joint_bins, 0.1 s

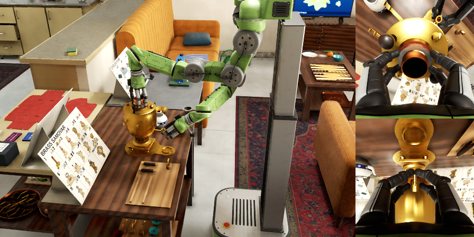R joints -61 -1 29 55 104 80 151, 492 136 113, 79 -9 -61, 11 99 0, 0, tips 19 -7 144, 18 7 145, -18 17 147, -18 -17 147. L joints -9 19 59 28 49 -134 3, 629 118 277, -1 0 -100, -57 82 1, 60, tips 19 38 146, 18 -38 147, -18 -38 147, -18 38 147. Torso joints 821. Base. Camera 162 1730 1111, 14 -86 -49, -99 -15 -2

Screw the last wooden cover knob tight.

125 125 131 131 127 133 126 0 128 128 128 128 129 128 128 129 128 128 126 128 128 128 132 125 131 124 131 126 128 130 128 128 126 128 128 126 128 128 129 128 128 128 128 128
